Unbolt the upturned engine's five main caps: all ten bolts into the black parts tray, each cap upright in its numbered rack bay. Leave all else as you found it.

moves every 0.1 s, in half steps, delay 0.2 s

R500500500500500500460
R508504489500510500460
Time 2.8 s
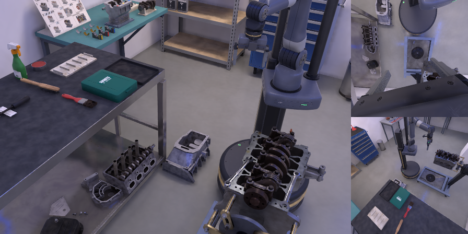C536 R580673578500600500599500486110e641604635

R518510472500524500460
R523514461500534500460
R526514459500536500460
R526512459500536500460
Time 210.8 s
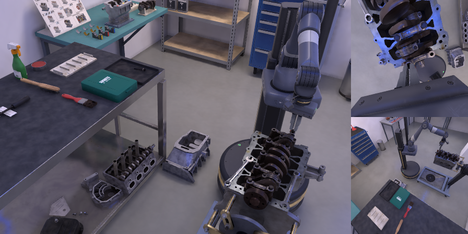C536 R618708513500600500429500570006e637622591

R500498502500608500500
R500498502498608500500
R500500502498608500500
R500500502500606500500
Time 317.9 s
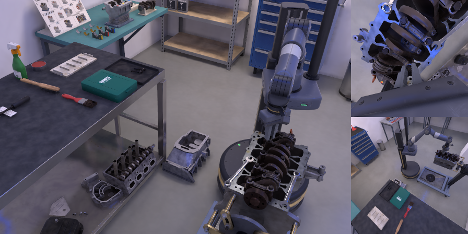C536 R593712504500600500409500458013e624635580

hold
R500496502500454500500
R500498502500410500500
R500498502500394500500
R500498502500392500500
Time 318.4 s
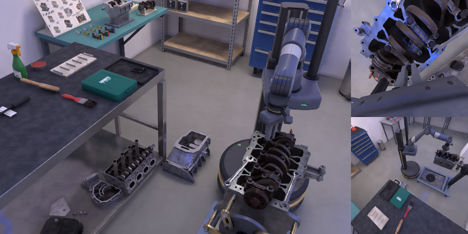C536 R593712504500600500427500432013e624635580

R500498502500392500500
R500498502500392500500
R500498502500394502500
R501498504500394502500
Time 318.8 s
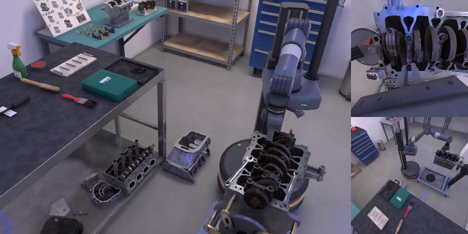C536 R593712504500600500510500400013e624635580

R501498504500394500500
R501498504500394500500
R499498504500392500500
R499498504500392500500
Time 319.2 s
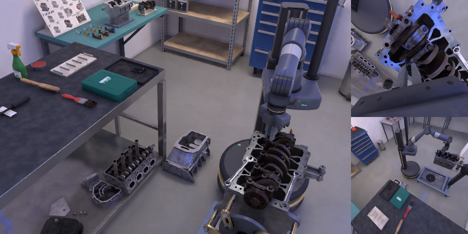C536 R593712503500600499571500430013e624635581

R499498504502392500500
R499498504502392500500
R499498504500394500500
R499496504500392500500
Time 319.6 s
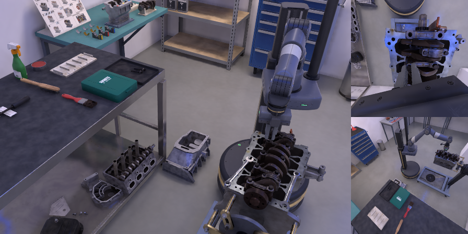C536 R593712503500600500600500503013e624635580

R499496504500392502500
R497496504500392502500
R497498504500392502500
R497498504500392502500
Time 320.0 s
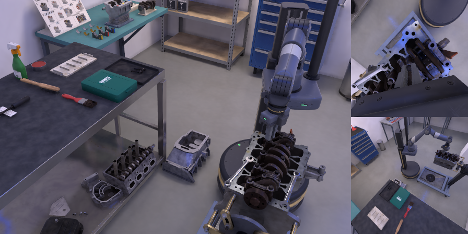C536 R594712504500600500567500574013e624635580

R497498504500392502500
R497496504500390502500
R497496504500392502500
R497496504500394502500
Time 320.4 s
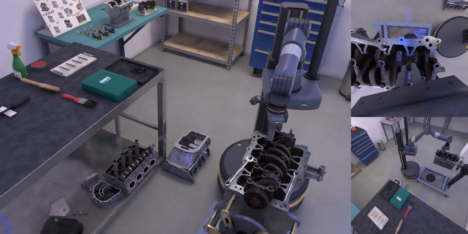C536 R594712504500600500492500600013e624635581

R497496504500394502500
R497496504500400502500
R498496502500438502500
R498496502500478500500
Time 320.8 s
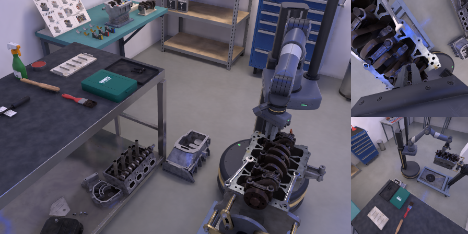C536 R593712504500600500424500566013e624635581

R498496502500496500500
hold
hold
R498498502500500502515
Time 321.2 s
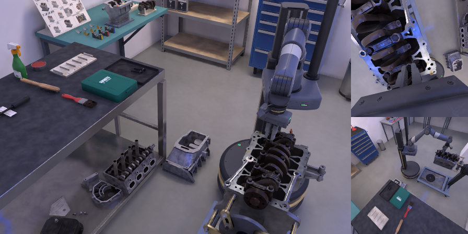C536 R593712504500600500418500557013e624635580

R498498502500502502509
R500498502500502500500
hold
R502498502500508500500
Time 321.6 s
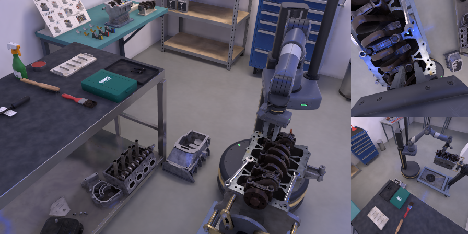C536 R593712504500600500418500558022e624635580

R502498502500544500500
R500498502498584500500
R500498502498604500500
R500498502500608500500
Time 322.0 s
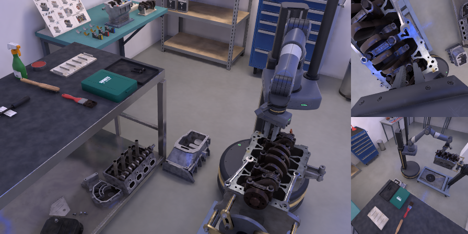C536 R593712504500600500440500580022e624635580

R500498502500608500500
R500500502500608500500
R499498504500608500500
R501498504500608500500
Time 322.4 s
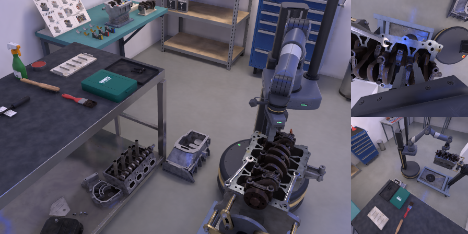C536 R593712504500600500517500599022e624635580

R502498502500608500500
R500498502500608500500
R500498502498606500500
R500498502498608500500
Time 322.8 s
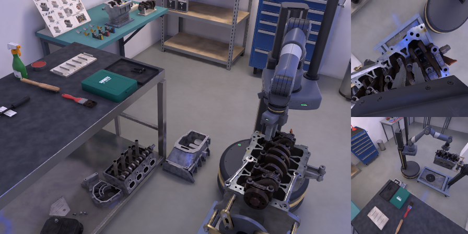C536 R593712504500600500588500548022e624635580

R500498502500610500500
R500498502500608498500
R502498502498606500500
R499498504500608500500
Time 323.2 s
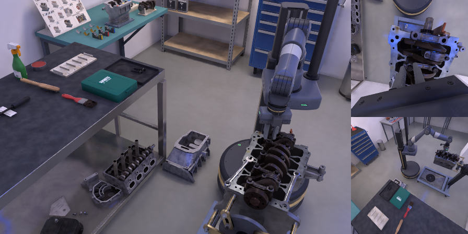C536 R593712504500600500595500469022e624635580

R500500502500608500500
R500500502500608500500
R502498502498608500500
R500498502498606500500
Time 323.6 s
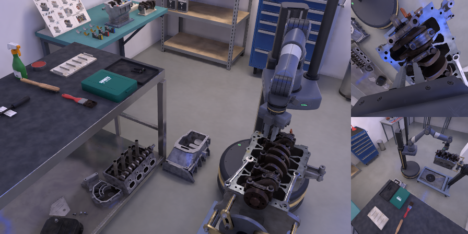C536 R593712504500600500552500415022e624635580

R499498504500606500500
R500498502500606500500
R502498502498606500500
R501498504498608500500
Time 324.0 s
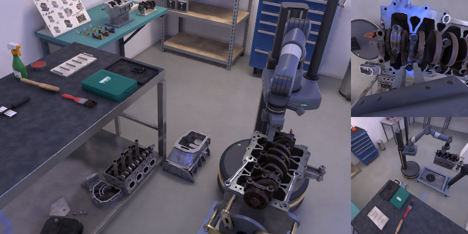C536 R593712504500600500476500403022e624635580

R499496504500608500500
R500498502500600500500
R502500502500562500500
R502498502500522500500
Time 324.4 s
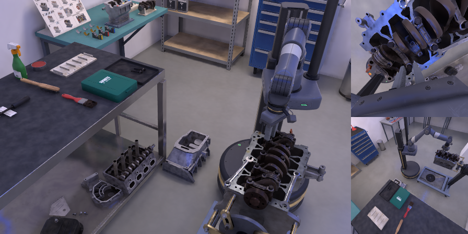C536 R593712504500600500414500449022e624635580

hold
R500498502498500500478
hold
hold
